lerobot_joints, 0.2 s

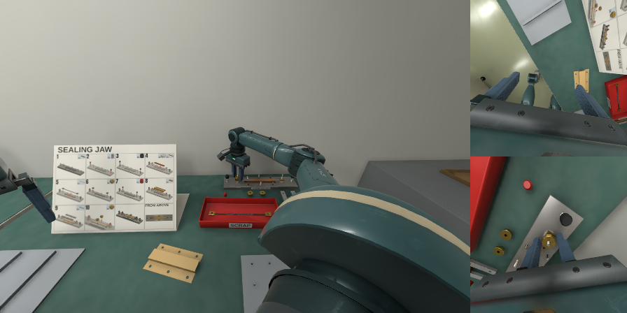R joints 62 68 -56 65 77 -93 -92, 465 -564 879, -1 0 -100, 100 -8 -1, 32. L joints 112 17 -92 79 -70 98 -116, 479 43 1088, 0 0 -100, 0 -100 0, 110. Torso joints 357. Base. Head -51 28. Camera 86 -71 1314, 55 -69 -47, -78 -63 0
{"right_j1.pos": 61.5, "right_j2.pos": 67.6, "right_j3.pos": -55.7, "right_j4.pos": 64.5, "right_j5.pos": 77.0, "right_j6.pos": -93.2, "right_j7.pos": -91.9, "right_grip.pos": 29, "left_j1.pos": 112.4, "left_j2.pos": 16.9, "left_j3.pos": -92.3, "left_j4.pos": 79.4, "left_j5.pos": -69.6, "left_j6.pos": 98.0, "left_j7.pos": -116.5, "left_grip.pos": 100, "t1.pos": 357.5, "forward.pos": 0.0, "left.pos": 0.0, "turn_left.pos": 0.0, "pan.pos": -51.3, "tilt.pos": 27.8}

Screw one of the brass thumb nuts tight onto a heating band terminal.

{"right_j1.pos": 62.3, "right_j2.pos": 68.0, "right_j3.pos": -57.2, "right_j4.pos": 64.9, "right_j5.pos": 77.6, "right_j6.pos": -92.4, "right_j7.pos": -68.0, "right_grip.pos": 17, "left_j1.pos": 112.4, "left_j2.pos": 16.9, "left_j3.pos": -92.3, "left_j4.pos": 79.4, "left_j5.pos": -69.6, "left_j6.pos": 98.0, "left_j7.pos": -116.5, "left_grip.pos": 100, "t1.pos": 357.2, "forward.pos": 0.1, "left.pos": 0.2, "turn_left.pos": 0.0, "pan.pos": -51.2, "tilt.pos": 27.7}
